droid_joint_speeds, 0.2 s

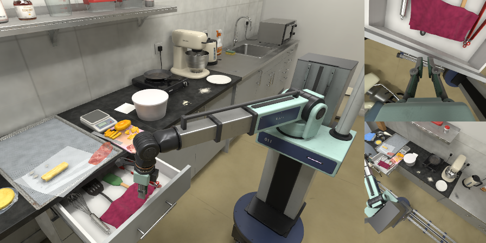R joints 20 92 128 122 -5 -85 40, 733 -273 173, 7 -13 -99, -87 -50 0, 11. Torso joints 605. Base. Camera 1038 218 834, -61 -58 -53, -69 73 0

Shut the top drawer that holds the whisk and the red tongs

[-0.40, -0.07, -0.091, -0.090, -0.61, 0.46, 0.54, 0.92, 0.000, 0.000, 0.000, 0.00]
